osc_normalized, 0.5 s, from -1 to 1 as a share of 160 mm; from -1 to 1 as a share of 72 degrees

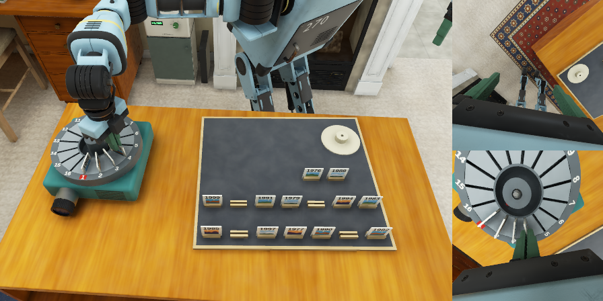R 135 -740 140, -1 0 -100, -49 87 0, 2. L 407 145 284, 0 0 -100, 0 -100 0, 110. Base. Camera 736 -804 818, -50 34 -80, 56 83 0

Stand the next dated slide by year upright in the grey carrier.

[-0.002, -0.005, -0.065, 0.000, 0.000, 0.000, 1.00, 0.000, 0.000, 0.000, 0.000, 0.000, 0.000, -1.00, 0.000, 0.000, 0.000]
